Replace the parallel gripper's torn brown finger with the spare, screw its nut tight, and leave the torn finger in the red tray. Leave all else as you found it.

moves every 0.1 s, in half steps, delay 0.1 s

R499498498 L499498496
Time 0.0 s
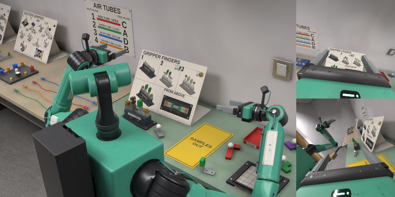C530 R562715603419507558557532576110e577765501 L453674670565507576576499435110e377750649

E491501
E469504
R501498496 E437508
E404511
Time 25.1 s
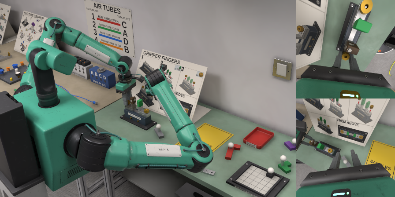C530 R501737660512579560598500480034e530741555 L457764698500600499453499412023e377663711

L499498499500390500500e506500500
L499498499500390500500e502508504
L499498499500390500500e503502500
L499498499500390500500e501506501
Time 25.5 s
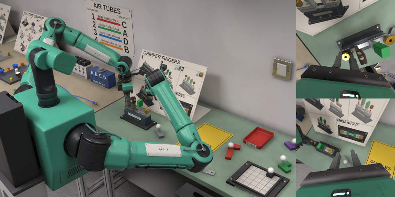C530 R501737660512579560598500480034e530741555 L457764698500600499534499406023e377663712

L499498499500388500500e504500498
L499498499500388500500e503506503
L499498499500390500500e504502501
L499498499501390499500e504504501
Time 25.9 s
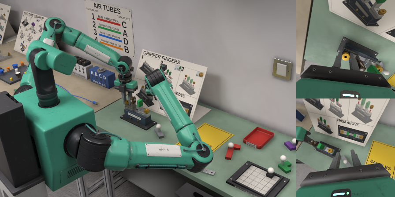C530 R501737660512579560598500480034e530741555 L457764698500600499592500462023e376663711

L499498499501390499500e504504501
L499498499500388500500e503500500
L499498499500388500500e503504503
L499498499500390500500
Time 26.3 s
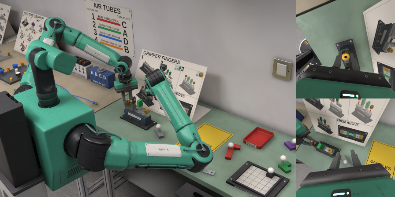C530 R501737660512579560598500480034e530741555 L457764698500600500591500542023e377663711

L499498499501398499510e512486490
L499498499501434499507
hold
hold
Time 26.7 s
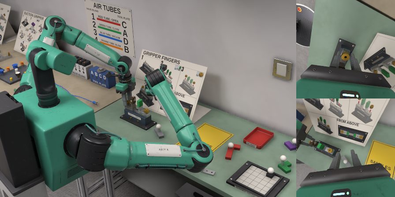C530 R501737660512579560598500480034e530741555 L457764698500600500551500586030e377660710

L499498499500508500500
L500498497500546500500
L500498497500588500500
L499498499500608500500e495532517
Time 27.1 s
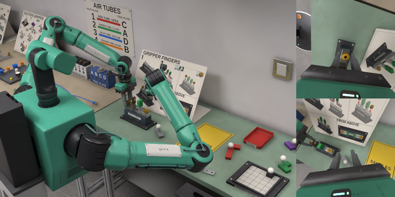C530 R501737660512579560598500480034e530741555 L457764698501600500570500572030e377661710

L499498499501610501500
L499498499500610500500e494532516
L500498497500610500500
L499500499500610500500e496528513
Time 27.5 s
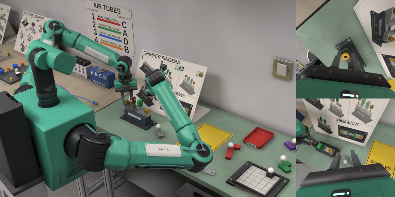C530 R501737660512579560598500480034e530741555 L457764698500600499600500498030e375667714

L500498497500610500500
L499498499500610500500e498526511
L500498497500612500500
L499500499500612500500e496524510
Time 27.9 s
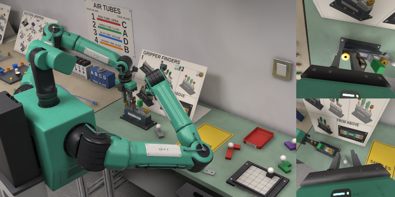C530 R501737660512579560598500480034e530741555 L457764698500600499566499425030e373672716

L499498499501610499500
L497498497500610500500e506496497
L500498497500610500500
L500496497500610500500
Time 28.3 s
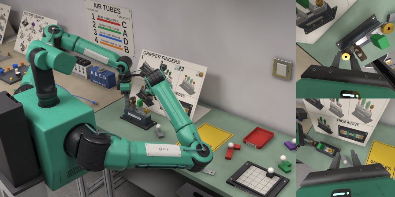C530 R501737660512579560598500480034e530741555 L457764698500600499489499401030e372674717

L499498499500610500500e504504501
L499498499500610500500
L500498497500610500500
L500498497500610500500
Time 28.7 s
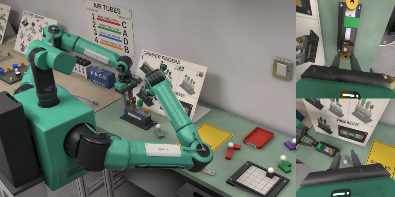C530 R501737660512579560598500480034e530741555 L457764698500600499419499441030e373674717

L499498499500612500500e507492495
L499498499500612500500
L500498497500610500500
L499500499500610500500
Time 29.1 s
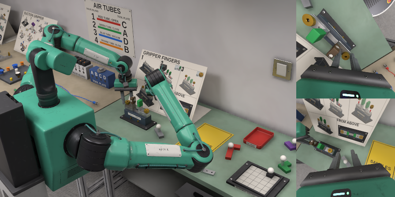C530 R501737660512579560598500480034e530741555 L457764698500600500402500520030e373674717

L499498499500610500500e506494497
L499498499500610500500
L500496497503610500500
L499498499500610500500
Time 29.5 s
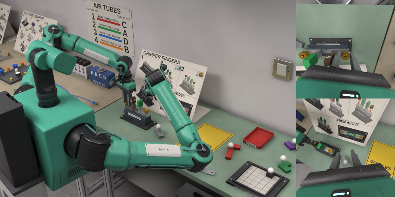C530 R501737660512579560598500480034e530741555 L457764698500600500448500585030e373674717

L499498499500604500500e499520507
L499500499500566500500
hold
hold
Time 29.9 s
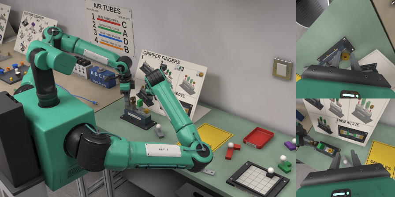C530 R501737660512579560598500480034e530741555 L457764698500600499506501600030e372677718

L500496497500500500470
hold
hold
hold
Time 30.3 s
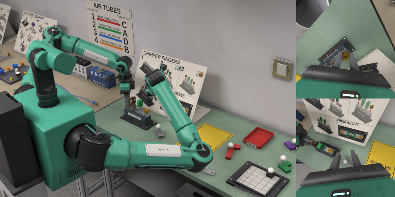C530 R501737660512579560598500480034e530741555 L457764698500600499506501600024e372677718

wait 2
L499498499501454499500
L499498499501408499500e510490495
L499498499500390500500
L499498499500388500500
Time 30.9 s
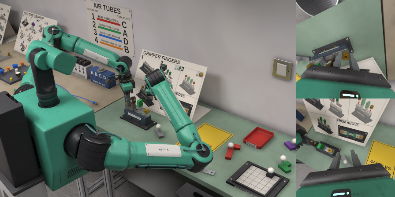C530 R501737660512579560598500480034e530741555 L457764698500600500463500593024e372675718

L499498499500388500500e511484491
L499498499500390500500
L499498499500390500500e514484491
L499498499500388500500
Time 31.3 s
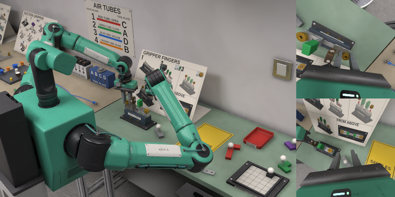C530 R501737660512579560598500480034e530742555 L457764698500600500407500536024e373671716

L499498499500388500500e511484491
L499498499500390500500
L499498499500390500500
L499498499500390500500e514478488
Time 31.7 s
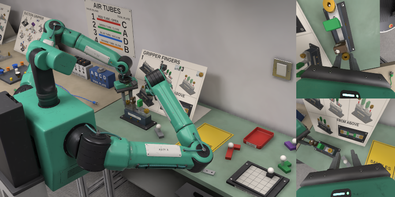C530 R501737660512579560598500480034e530741555 L457764698500600500411500455024e375666713

L499498499500388500500e510486492
L499498499500388500500e503502500
L499498499501390499500
L499498499501390499500e500506503
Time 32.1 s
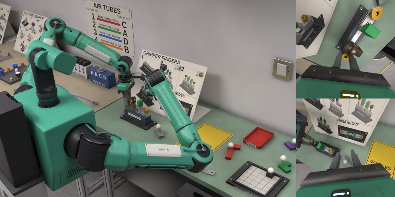C530 R501737660512579560598500480034e530741555 L457764698500600499473499404024e377663711

L499498499500390500500e502506504
L499498499500390500500e503506503
L499498499500388500500e501504501
L499498499501388499500e504500498
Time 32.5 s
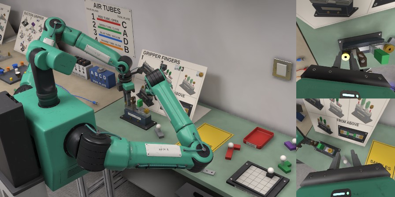C530 R501737660512579560598500480034e530741555 L457764698500600499553499415024e377663711

L499498499501390499500e503504503
L499498499500390500500
L499498499500390500500e503504503
L499498499500390500500e500506503
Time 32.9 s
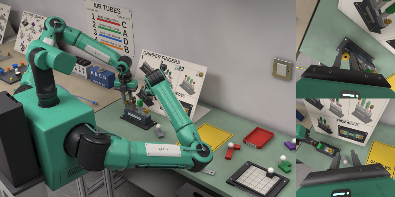C530 R501737660512579560598500480034e530741555 L457764698500600499598500481024e377662711

L499498499500388500500e500506503
L499498499501388499500e503502500
L499498499501390499500
L499498499500398500510e514480488
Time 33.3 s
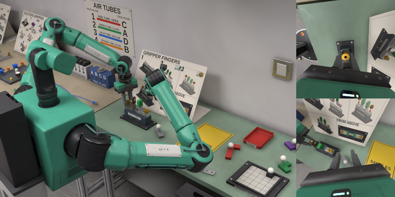C530 R501737660512579560598500480034e530741555 L457764698500600499580500560024e376663711

L499498499500436500506
L500496500501484499500
L499498499501542499500
L499498499500588500500e494528516
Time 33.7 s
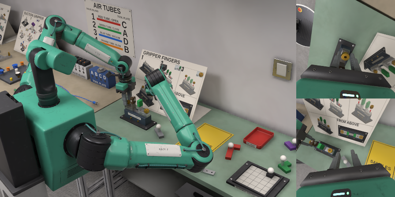C530 R501737660512579560598500480034e530741555 L457764698500600500556500583030e378660710

L500498497500608500500
L499498499500610500500e492532517
L499498499501610501500
L500498497500610500500e495528514
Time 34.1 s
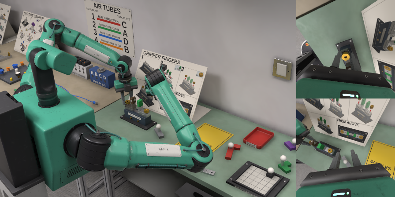C530 R501737660512579560598500480034e530741555 L457764698500600499598500518030e375665713

L500498497500610500500
L499500499500610500500e494528513
L499498499500610500500
L500498497500610500500
